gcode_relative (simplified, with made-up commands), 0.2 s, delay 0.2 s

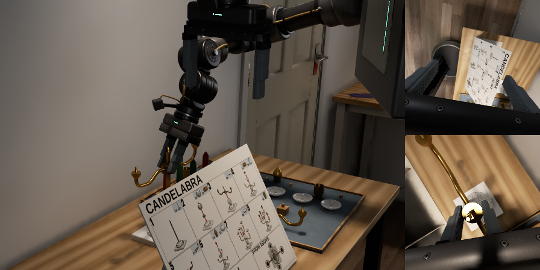R 560 -166 993, 32 29 -90, 67 -74 0, 31. L 420 294 1308, 0 0 -100, 87 -50 -1, 110. Camera 399 1167 1507, 5 -95 -31, -100 -7 3

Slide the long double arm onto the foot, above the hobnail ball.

T1 G91 G1 X-0.7 Y0.3 Z-24.8 A0.0 B0.0 C0.0 S19.9
